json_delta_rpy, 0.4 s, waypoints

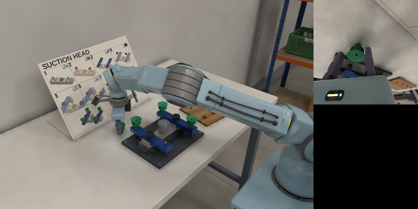R 672 201 894, 0 0 -100, 70 -72 0, 54. Base. Camera -38 772 1535, 57 -63 -53, -74 -67 0

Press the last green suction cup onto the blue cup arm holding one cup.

{"arm": {"position": {"x": 0.1, "y": 0.1, "z": 0.1}, "grip": 0.47}, "base": {"forward": 0.0, "left": -0.1, "turn_left": 0.0}}
